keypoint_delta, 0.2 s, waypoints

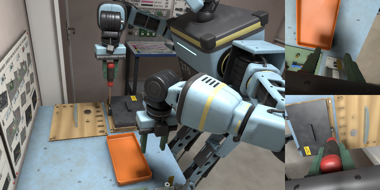R -100 350 779, 0 100 1, -94 0 -35, 29. L 71 439 478, 0 100 0, 96 0 28, 50. Base. Camera 1399, 4 48 88, 100 -9 0

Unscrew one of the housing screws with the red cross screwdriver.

R500500501475499479528499520 L500501500 B500500500
